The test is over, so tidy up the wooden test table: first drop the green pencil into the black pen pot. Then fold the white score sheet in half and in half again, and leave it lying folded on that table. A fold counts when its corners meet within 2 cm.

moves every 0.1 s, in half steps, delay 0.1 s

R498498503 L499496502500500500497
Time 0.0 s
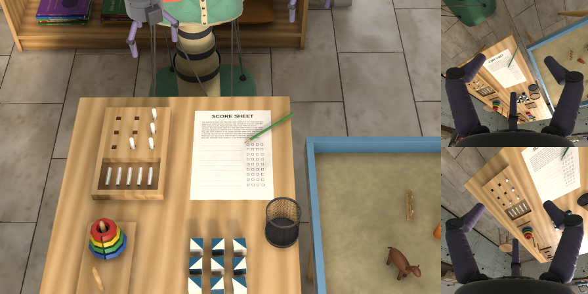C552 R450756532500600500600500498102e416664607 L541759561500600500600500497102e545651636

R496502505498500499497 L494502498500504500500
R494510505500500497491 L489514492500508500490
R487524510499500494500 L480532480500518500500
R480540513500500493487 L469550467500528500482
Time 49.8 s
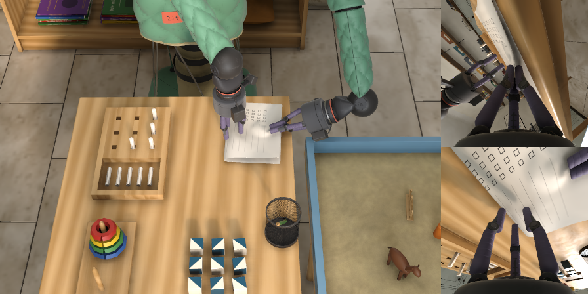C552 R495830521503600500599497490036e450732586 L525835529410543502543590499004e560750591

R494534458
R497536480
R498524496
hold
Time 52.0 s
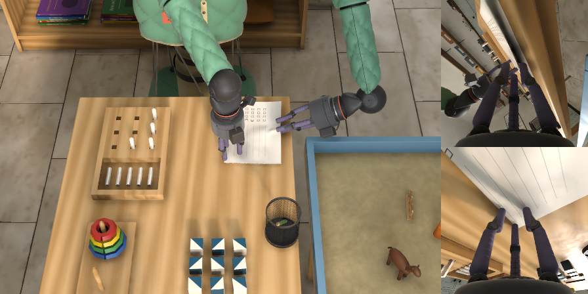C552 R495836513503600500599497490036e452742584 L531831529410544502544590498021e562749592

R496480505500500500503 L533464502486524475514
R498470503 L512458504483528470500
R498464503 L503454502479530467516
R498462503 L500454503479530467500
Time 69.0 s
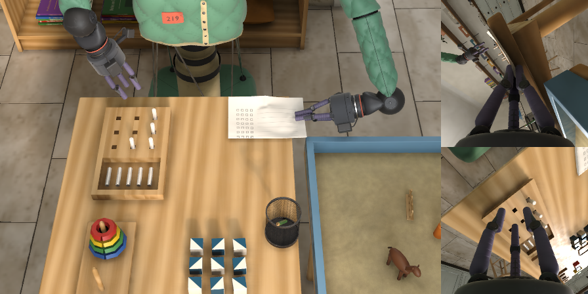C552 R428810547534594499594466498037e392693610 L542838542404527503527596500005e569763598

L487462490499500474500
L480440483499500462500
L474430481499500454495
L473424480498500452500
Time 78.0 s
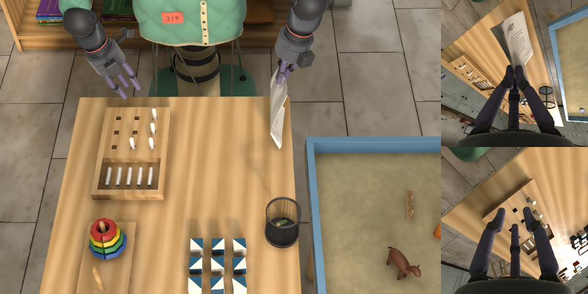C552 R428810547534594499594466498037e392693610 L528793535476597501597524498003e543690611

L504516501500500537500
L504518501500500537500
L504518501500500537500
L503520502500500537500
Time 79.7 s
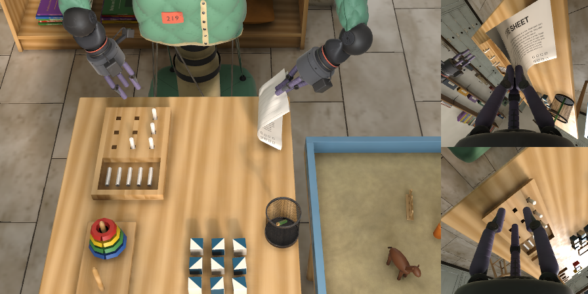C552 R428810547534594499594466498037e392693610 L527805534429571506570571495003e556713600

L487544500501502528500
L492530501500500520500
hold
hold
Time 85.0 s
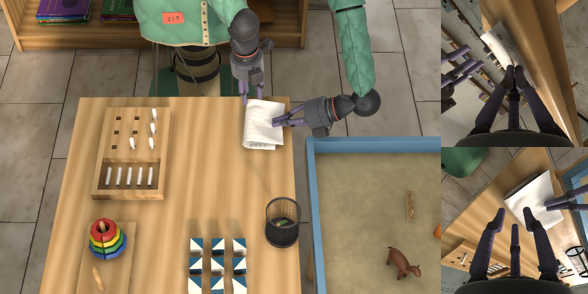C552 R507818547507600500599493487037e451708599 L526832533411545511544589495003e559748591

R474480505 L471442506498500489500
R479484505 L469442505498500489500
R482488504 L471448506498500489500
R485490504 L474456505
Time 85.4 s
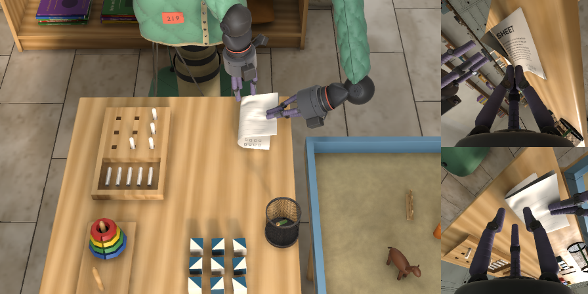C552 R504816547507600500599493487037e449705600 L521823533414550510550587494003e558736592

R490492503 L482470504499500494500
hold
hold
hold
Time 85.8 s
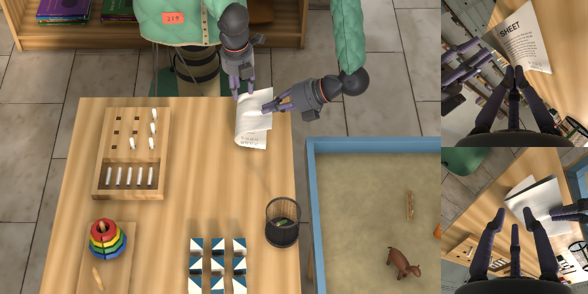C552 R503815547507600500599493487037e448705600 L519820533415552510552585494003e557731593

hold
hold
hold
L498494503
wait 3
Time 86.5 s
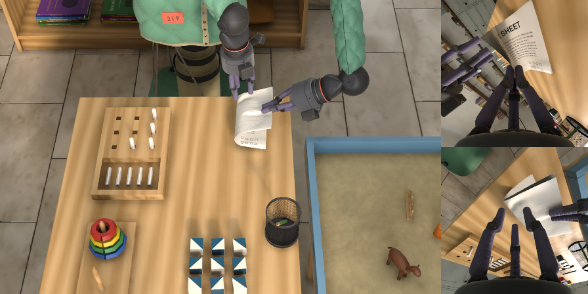C552 R503815547507600500599493487037e448705600 L519820533415552510552585494003e557731593

L497496500
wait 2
R491498488499500502492 L503510502500500503500
R483500473499500504484 L509522502501500506500
R478506456500498507500 L516536502501500508500
R474514448500498507477 L518542499502500511500
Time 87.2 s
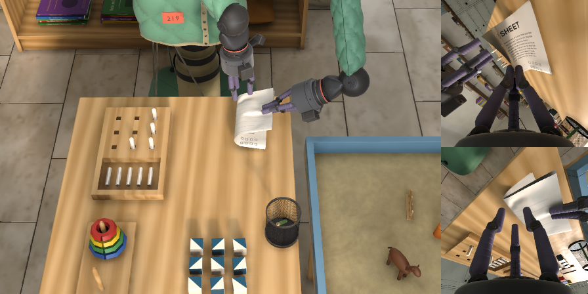C552 R502815546506600500599494487037e448705599 L520821533415551510551586494003e557733593

R474524448498498509500 L517542500502498511500
R474532454500498507479 L514536501500498510500
R477536463498498506500 L512526501500498507500
R481532471499498504500 L509518502
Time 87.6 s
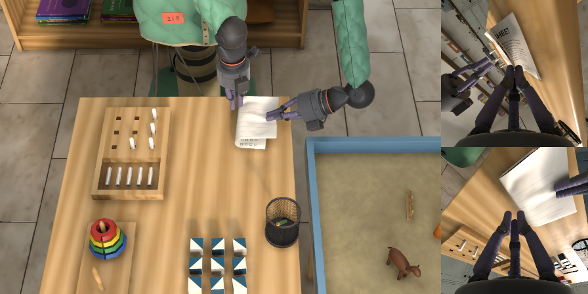C552 R498820537502600500599498489011e448714594 L523829533411545510545589495003e559744591

R489520482 L503510502
R495510494499500502500
hold
L499498502
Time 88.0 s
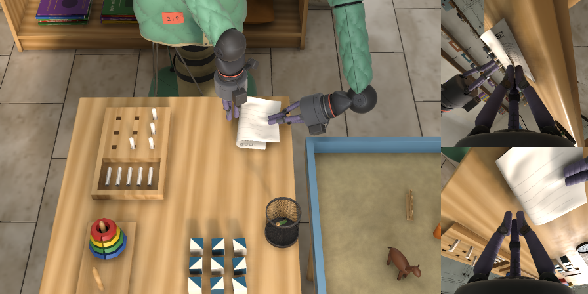C552 R496824533500600500599500489011e449717592 L524831533411544510544590495003e559746591

R499496502
hold
R497504500
R493518502
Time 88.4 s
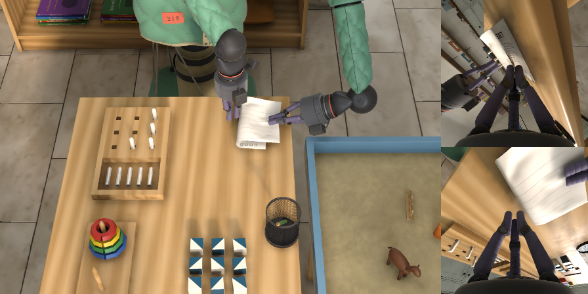C552 R496824533500600499599500489011e449717592 L524831533411544510544590495003e559747591

R493530502
R496536502501500498500
R504532501
R512526501
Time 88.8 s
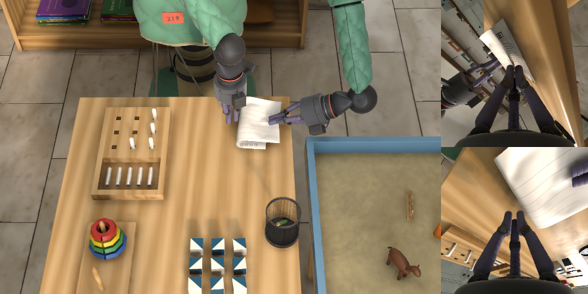C552 R496829533500600500599500489011e449720591 L524831533411544510544590495003e559747591

R516520499500500500500
R517518500
R517520500
R517518500
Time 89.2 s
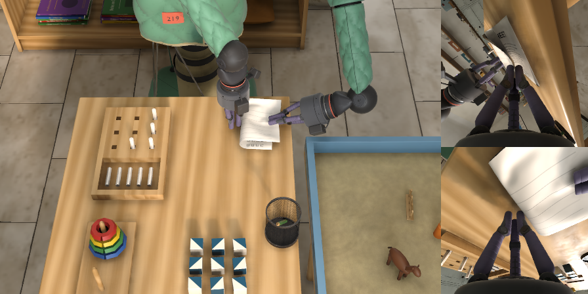C552 R498832533500600500599500489011e451723591 L524831533411544510544590495003e559747591

R514516501
hold
hold
hold
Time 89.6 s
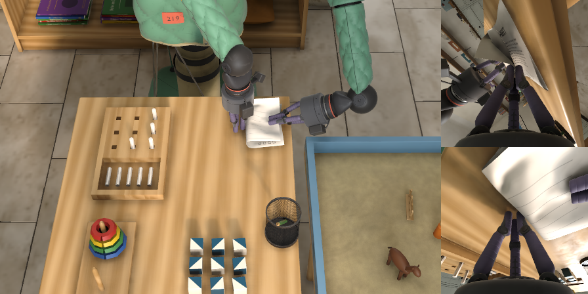C552 R501835533500600500599500489011e453727590 L524831533411544510544590495003e559747591

hold
R500496503 L502496507499494502500
R502496504 L506498512499488502500
R504496505 L508498516499482502500
R504496505 L510496517500480500500
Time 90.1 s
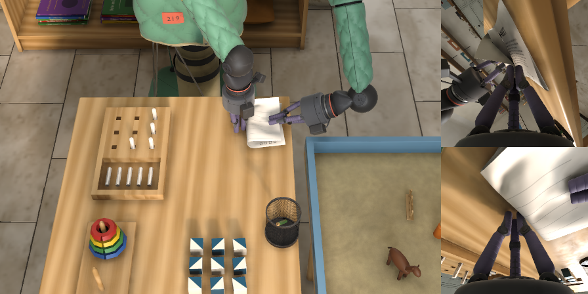C552 R501835533500600500599500489011e454727590 L524831533410544508544590496003e560746592

R504496505 L510498517500480500500
L511498516500482500500
R502496504 L508498513500486500500
hold
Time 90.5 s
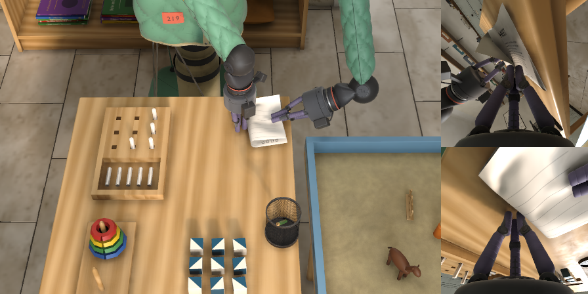C552 R502835533500600500599500489011e454727591 L526831536410544498544590501003e563741596

hold
L499496502
hold
hold
R498498509 L499498504500496500500
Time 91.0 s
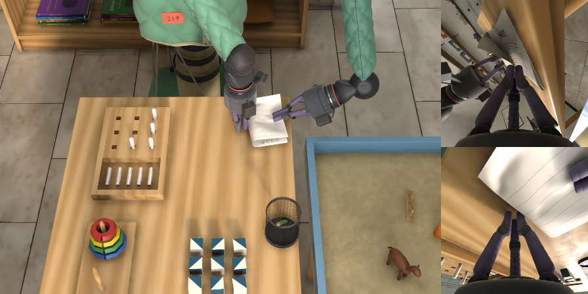C552 R502835533500600500599500489011e454727591 L527832536410544495543590502003e564740597

R499498514 L500500507500494500500
R500496520 L500502510500490500500
R500496520 L499506512500490500500
R501496516 L500510510
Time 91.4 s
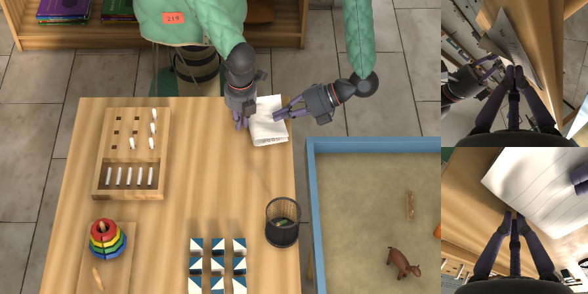C552 R502835536500600500599500489011e454725591 L527832537410543491543590504003e565739598

R499498512 L500512507
hold
L499504502
hold
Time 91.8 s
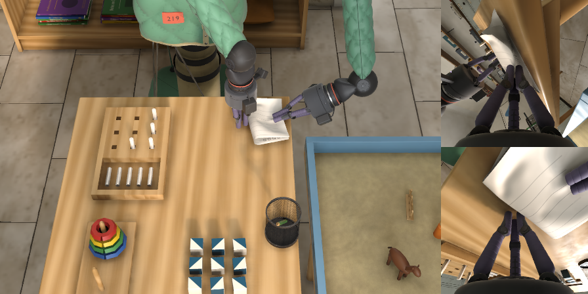C552 R502835537500600500599500489011e454725592 L527834538410543490543590505003e566740599

hold
L498492503501498498500
L501486506501496498500
L503486512501494498500
L505490516498492499500
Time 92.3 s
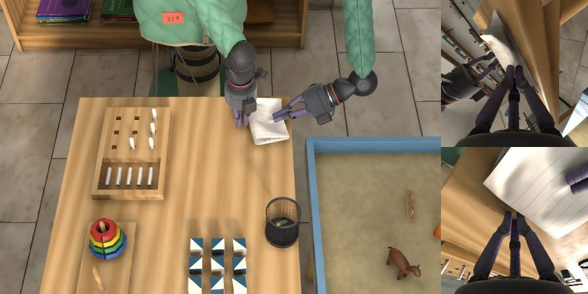C552 R502835537500600500599500489011e454725592 L527834538411544489543590506003e566739599

L505500516500492500500
L504508511
L500508507500496500500
L499506504
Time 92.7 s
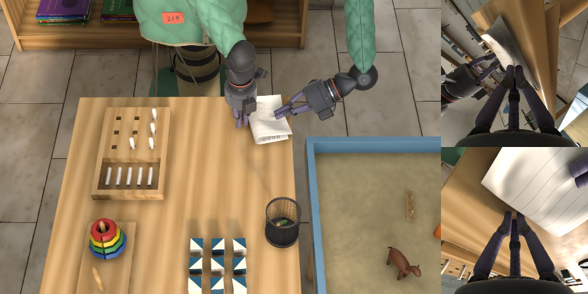C552 R502835537500600500599500489011e454725592 L528834540411544486543590507003e567738601

hold
hold
R496476502498494499500
R496454502500488497504
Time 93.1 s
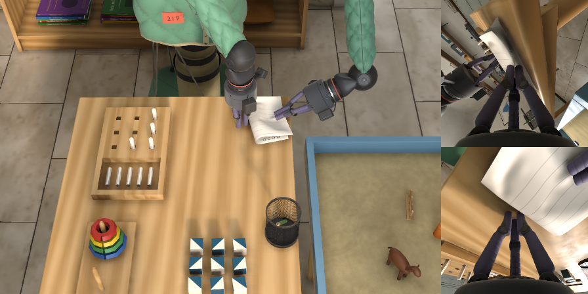C552 R502835537500600500599500489011e454725592 L529834540411544485543590507003e567738601

R498432509499480494500
R506426522500472493520
R526442549502468491500
R543466569502466491525
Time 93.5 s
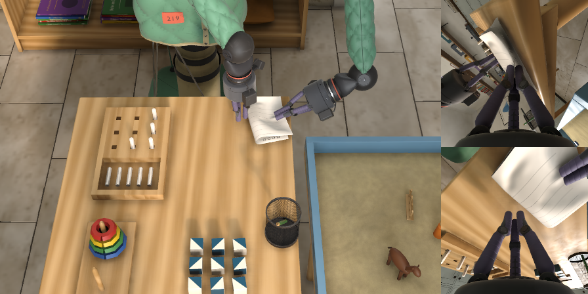C552 R503826538503600500600497500014e452716594 L529834540411544485543590507003e567738601

R545500570500470493500
R534526555501478496500
R519546531
R508554516
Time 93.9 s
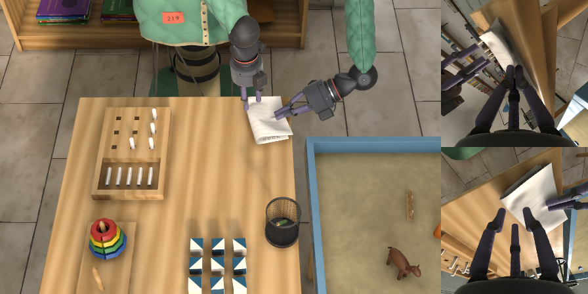C552 R509825548506600501599494515036e454713597 L529834540411544485543590507003e567738601

R502554507
R499544504
R499528502
R499512502
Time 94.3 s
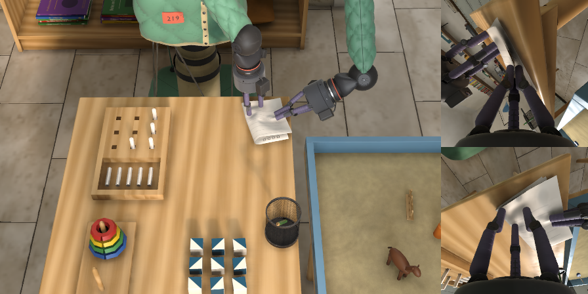C552 R510834549506600501598493517036e456719596 L529834540411544485543590507003e567738601

R498486503
R499464502
R498440496
R503426482
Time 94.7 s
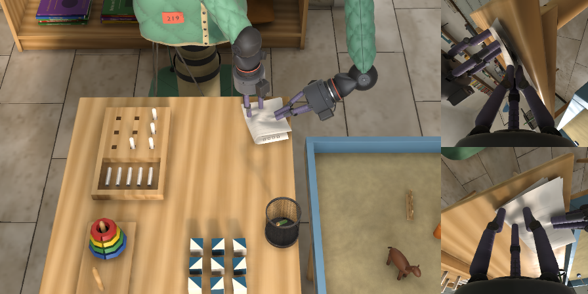C552 R510834549506600501598493517036e456718596 L529834540411544485543590507003e567738601

R510440450
R517462420
R522484397
R521498394
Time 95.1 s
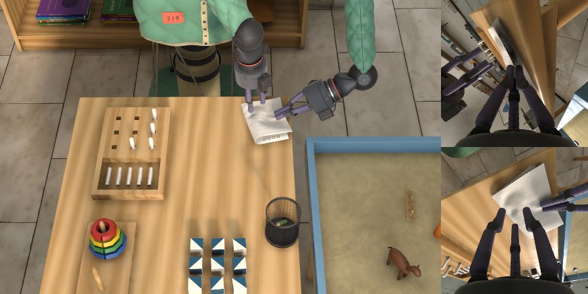C552 R512825543507600501598493517036e456716596 L529834540411544485543590507003e567738601

R516514417
R509532444498500499500
R501544471
R498548489
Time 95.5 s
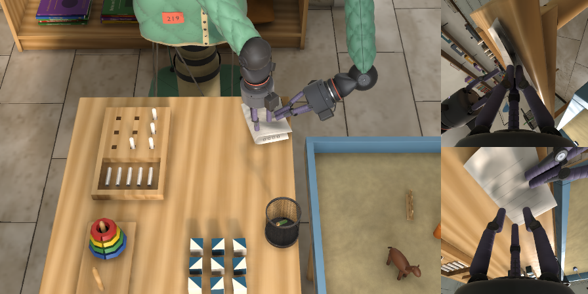C552 R515826528507600502598493517036e460731591 L529834540411544485543590507003e567738601

R497544498
R499538502
R498526503
R498514503
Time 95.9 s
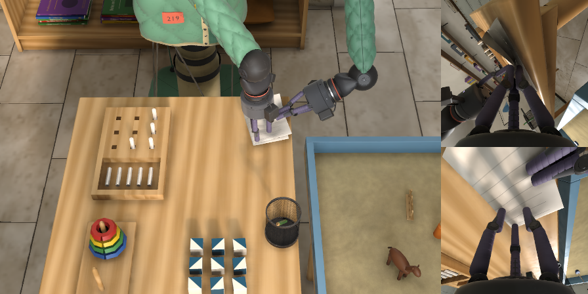C552 R515834527507600501598493517036e461737590 L529834540411544485543590507003e567738601

hold
hold
hold
hold
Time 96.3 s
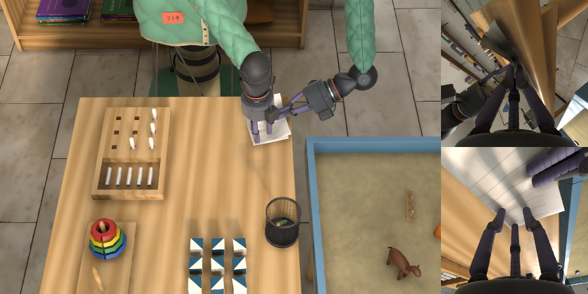C552 R515835527507600501598493517036e462738590 L529834540411544485543590507003e567738601

L498490503501500498510
L498482503501500498517
L498480503
hold
hold
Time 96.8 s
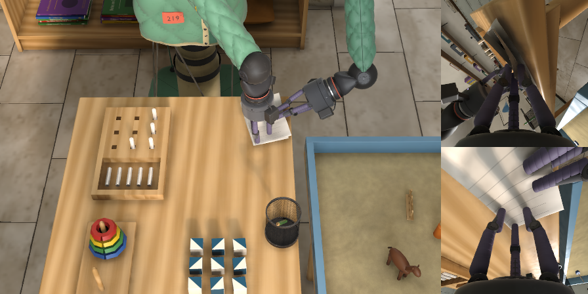C552 R515835527507600501598493517036e462738590 L528833540412544485544590508020e567736602

L502494501
L518494503
L535492506
R498502503 L557490510
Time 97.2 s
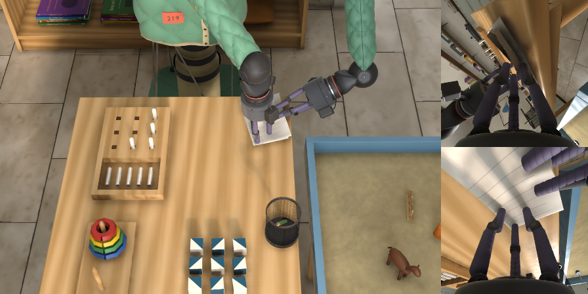C552 R515835526507600501598493517036e462738590 L529832541412544485544590508021e567735602

R496496505500500500503 L571490515500500500510
R496476505 L577486517
R495452504500500500509 L578486515500500500521
R488426509 L572482513
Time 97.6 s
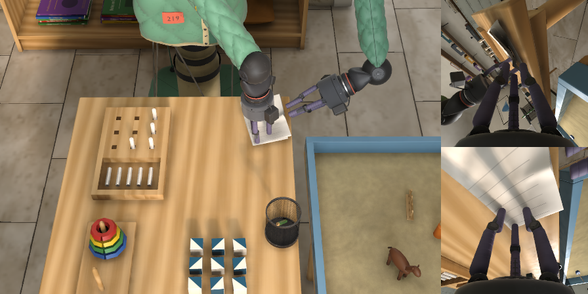C552 R515835527507600501598493517036e461738590 L539831542412544485544590508021e571737604

R478414516500500500522 L565484513500500500530
R458408526 L558484513
R441408536501500498513 L552486514500500500510
R432414542 L547486510
